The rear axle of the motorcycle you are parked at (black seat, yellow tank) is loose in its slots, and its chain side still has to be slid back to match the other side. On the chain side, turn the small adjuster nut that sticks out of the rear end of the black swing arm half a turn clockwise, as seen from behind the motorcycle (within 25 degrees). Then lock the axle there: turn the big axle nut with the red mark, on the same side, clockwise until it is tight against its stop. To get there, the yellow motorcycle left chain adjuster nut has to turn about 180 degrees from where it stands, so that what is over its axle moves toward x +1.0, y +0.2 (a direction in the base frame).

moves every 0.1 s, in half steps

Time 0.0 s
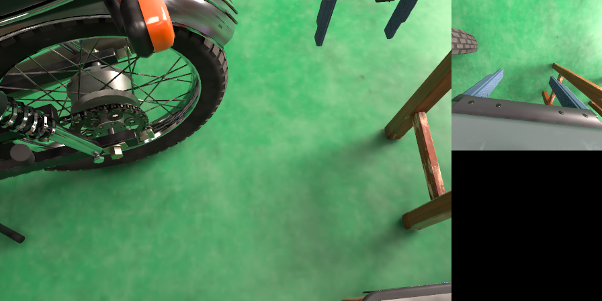C567 R558640369500600500600500509128e600517287

hold
R495502495500498502500
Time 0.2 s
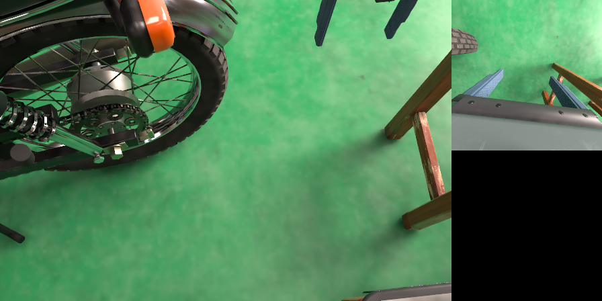C567 R558640368500600500600500510128e600517287

R486504488501498504493
R473508477503496508500
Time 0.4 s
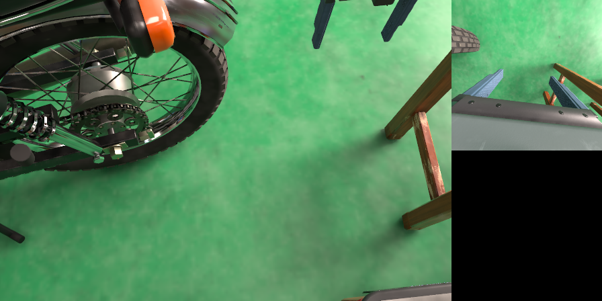C567 R556640367498600501599502511128e600517286

R461512467503494510486
R450516456504492514500
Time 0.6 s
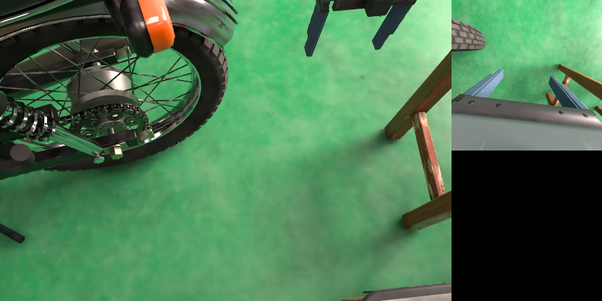C567 R551642363494600502599506513116e600515284

R439518448504490516480
R432520442504488518500
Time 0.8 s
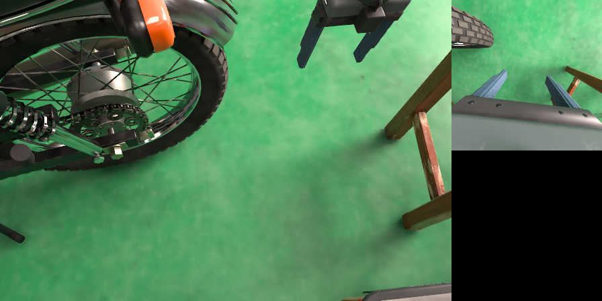C567 R544644357488599503598511518107e599514281

R431524439505488520492
R433522438507488519500
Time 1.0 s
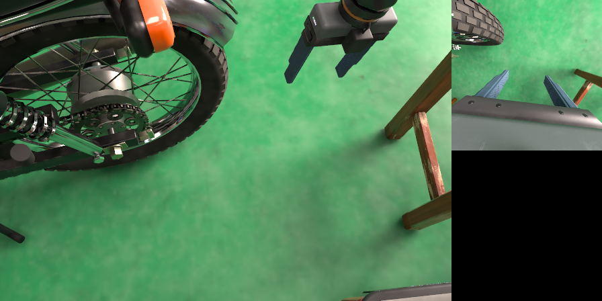C567 R536647350481598505596518522099e598513279

R434520440507490519493
R434522442507490521500
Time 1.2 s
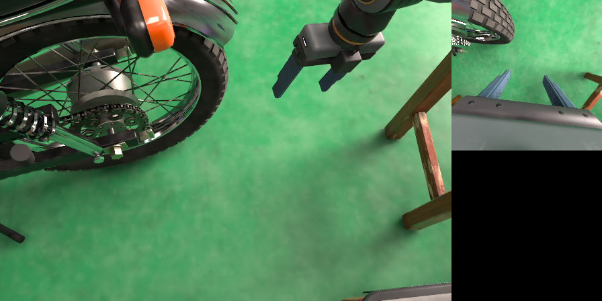C567 R529649344474596506594524526092e597512276

R434526444507488521493
R434526444507488521500
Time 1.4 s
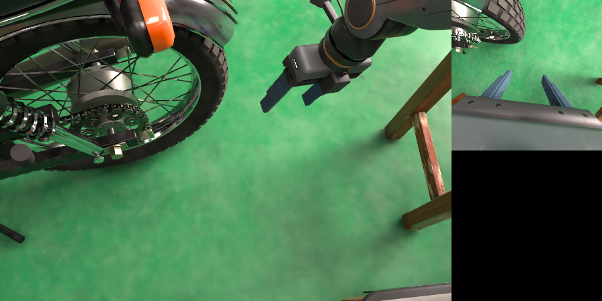C567 R522652337466594508590530531085e595512274

R434524444507490521493
R439522450509490521500
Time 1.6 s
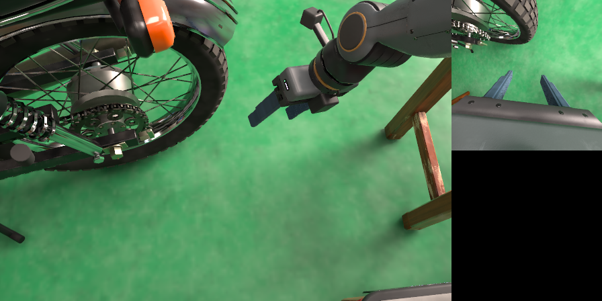C567 R515655331459591509587535536078e593512273

R446522455509492519500
R450520460507492519492
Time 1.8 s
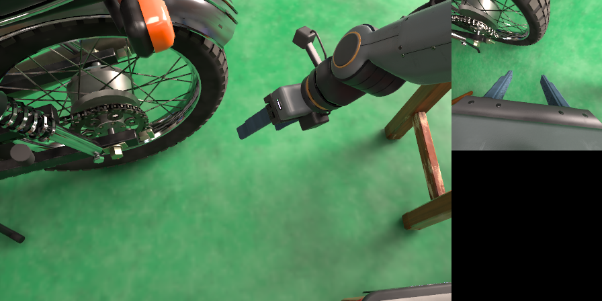C567 R509657327453588511583540539070e590513272

R453518464506492517500
R455516466506492517500
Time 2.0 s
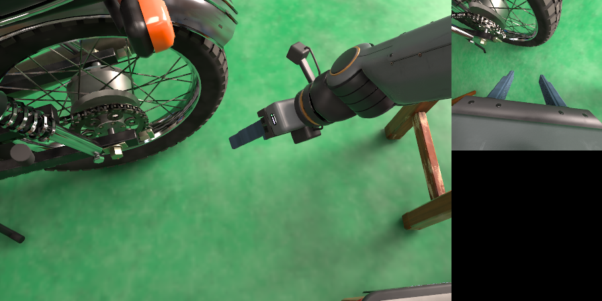C567 R504659323447584511579544543070e588514272

R455518468508492517493
R456518470509492519500
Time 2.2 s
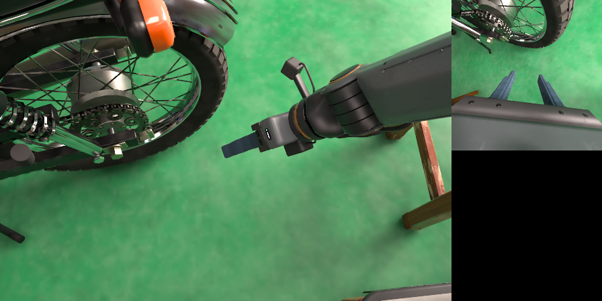C567 R499662319442581512575547546063e585515272

R456518470509492521493
R452518470511492523500
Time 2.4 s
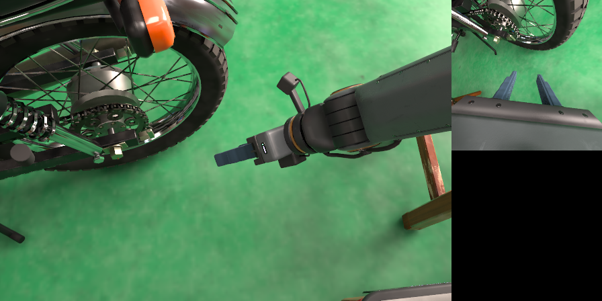C567 R494664316436575513570551550056e581518273

R450520470513492522493
R452522472513492522500
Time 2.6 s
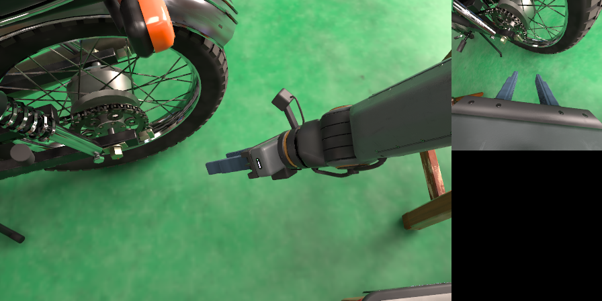C567 R489666312429569514564554555049e577521274

R455520478513490524493
R457520479513490524500
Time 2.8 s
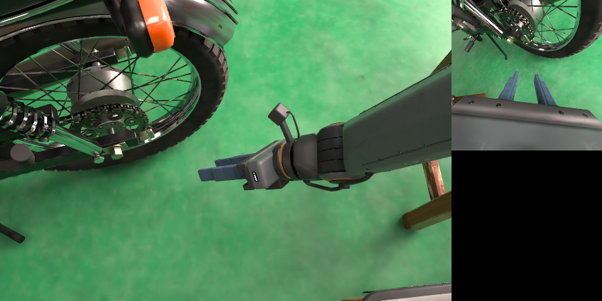C567 R484668310423562515557556560042e572525275

R459520483513492524492
R460518485515492524500
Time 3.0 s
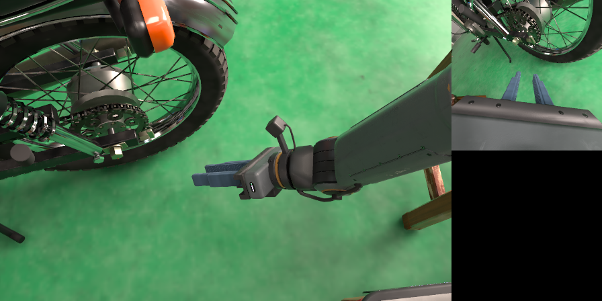C567 R480671308417554516550558564034e567530277

R462518489515492524494
R467516492515492524500
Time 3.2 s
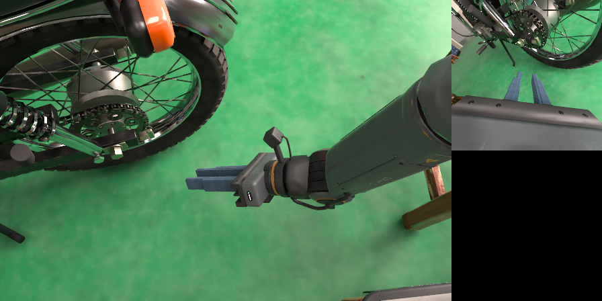C567 R476673307413546516543558569028e562536279

R469516496515490524500
R472514500517490524500
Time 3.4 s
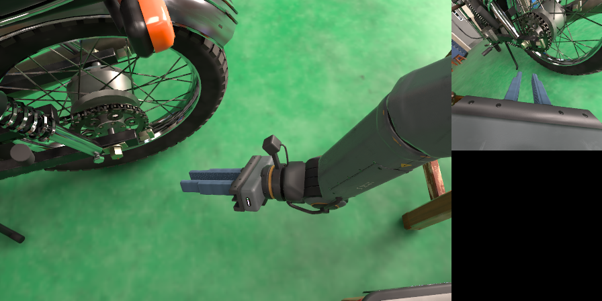C567 R472674307408537515535557574028e557543282

R474514503517490522500
R477512507517490522500
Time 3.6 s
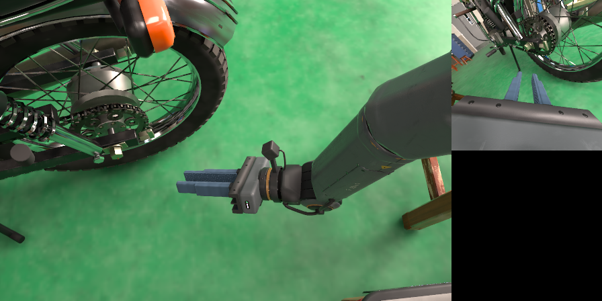C567 R469676307405529514528554579028e554550285

R477510511517490522500
R480510515517490520500
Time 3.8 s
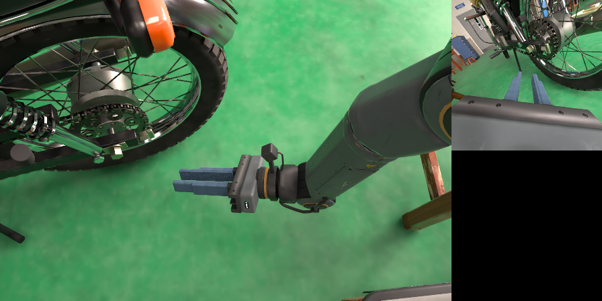C567 R467677309403520512521551584028e552557288

R482508517519490520500
R485504520519490520500
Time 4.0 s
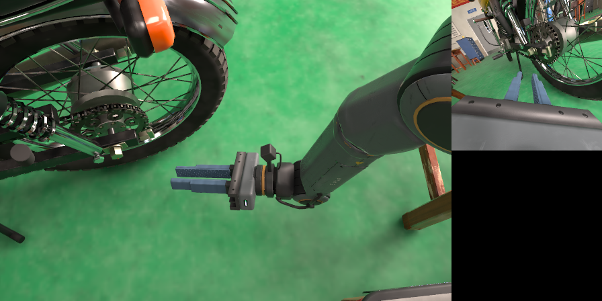C567 R465678311401513509514546588028e551563292

R487502522518490518500
R487502526520488515500
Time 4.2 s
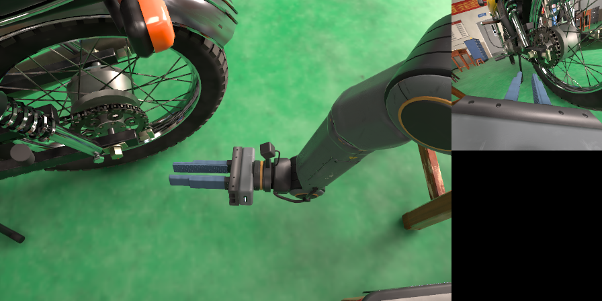C567 R464678313400506506508540591028e551569295

R490500528520488513500
R491498525516488512500
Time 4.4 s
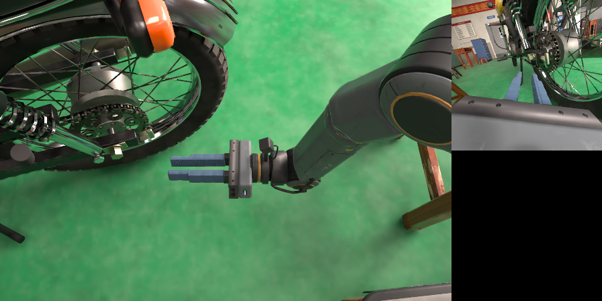C567 R462678316400501501501533594028e552574298

R493496521513490508500
R494498517511494507500
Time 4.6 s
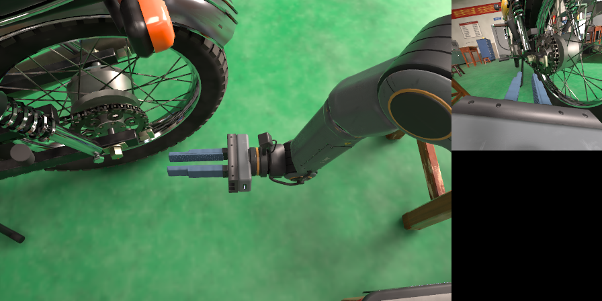C567 R462678318400498498497529596028e553577301

R496496513509496505500
hold
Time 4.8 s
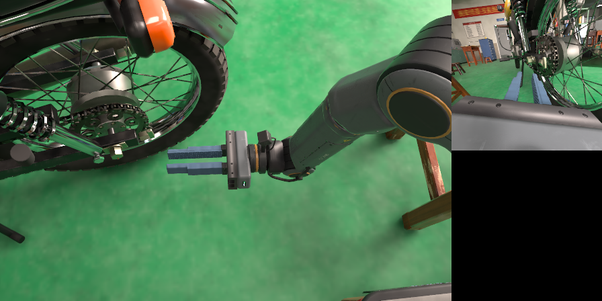C567 R461677320400496496496526596028e554579302

hold
R500500500
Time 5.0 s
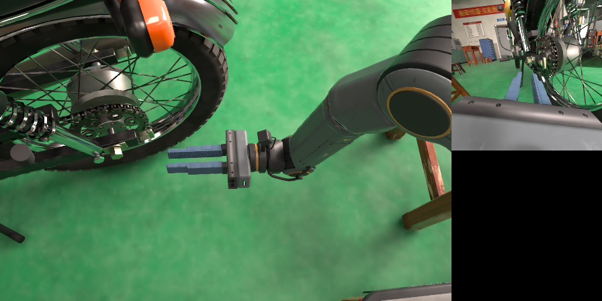C567 R461677320400496496496526596028e554579302

R499498504502498500500
R497496510504494499500
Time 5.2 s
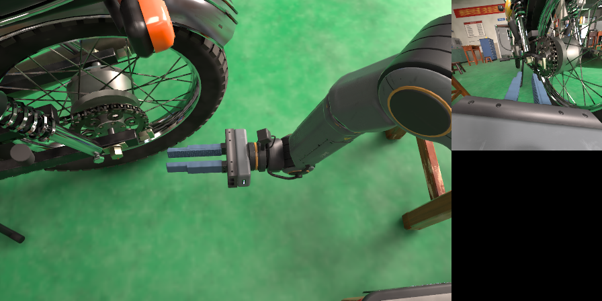C567 R461677320400497495494525597028e554579303

R496496515508492501500
R495494521510490501500
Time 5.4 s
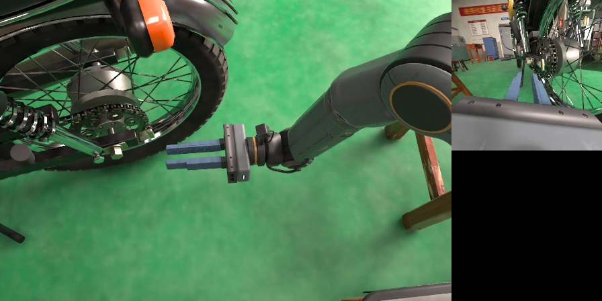C567 R460677322400496492491522597028e555579304

R495492527512488500500
R494488529514486500500
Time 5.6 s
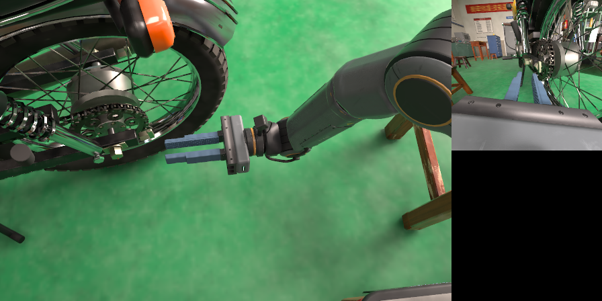C567 R460676325401497487486517598028e557580306

R494488529514484500500
R494488529514486500500
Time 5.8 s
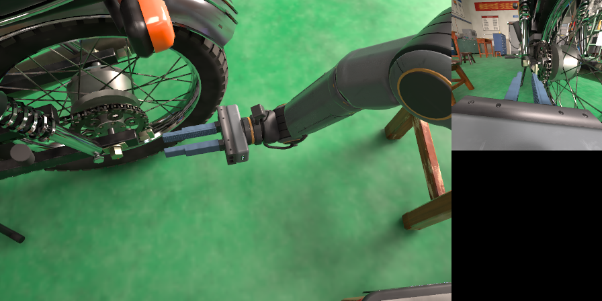C567 R459674328402497481480512597028e559581308

R493490525512488500500
R493490521512490500500
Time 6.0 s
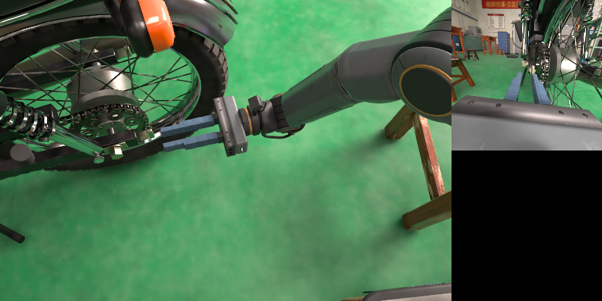C567 R458673331403498476476507597028e561582310

R492490517510490501500
R492492513508492501500
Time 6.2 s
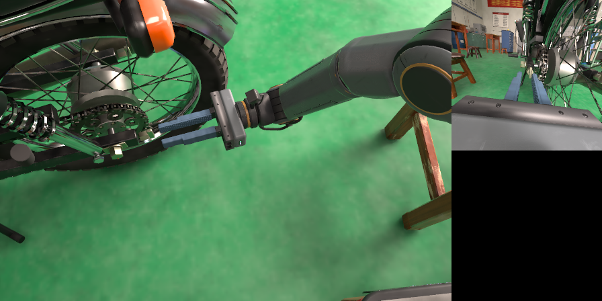C567 R457672333404499472472504596028e561583311

R489494511508494499500
R489494508506494499500
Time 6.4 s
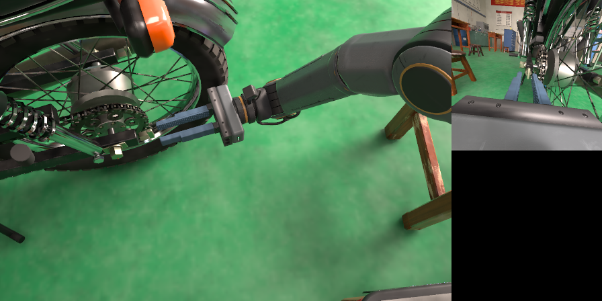C567 R456672334405500470470501595028e562583311

R486494504
R484498500
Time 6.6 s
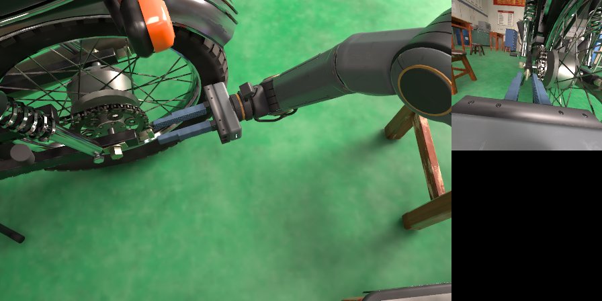C567 R455671334405500469469501595028e561584311

R483498496
R485498496
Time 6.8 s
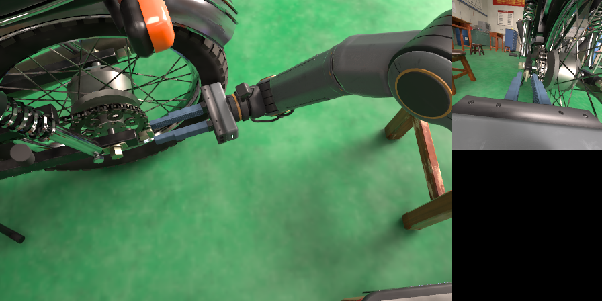C567 R453671334405500469469501595028e561584310

R487500496
R492500497
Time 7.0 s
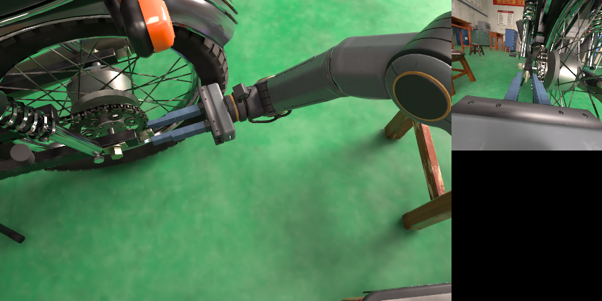C567 R452671333405500469469501595028e560585310

R496500499
hold
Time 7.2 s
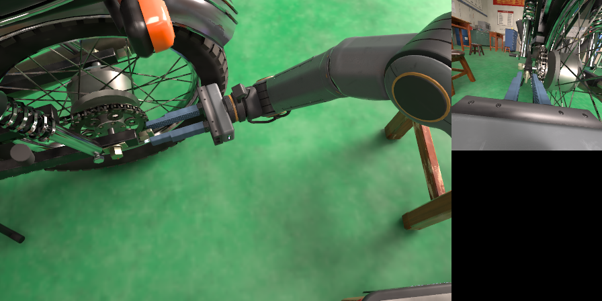C567 R451671333405500469469501595028e560585310

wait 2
R500500500502500500472
hold
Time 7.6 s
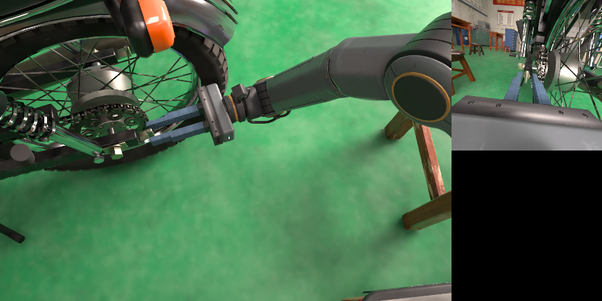C567 R451671333405500469469500595028e560585310

hold
hold
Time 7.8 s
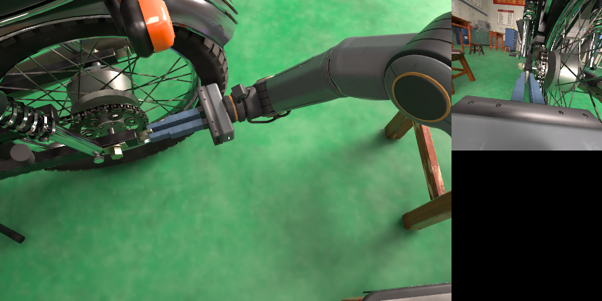C567 R451671333405500469469500595008e560585310

hold
hold
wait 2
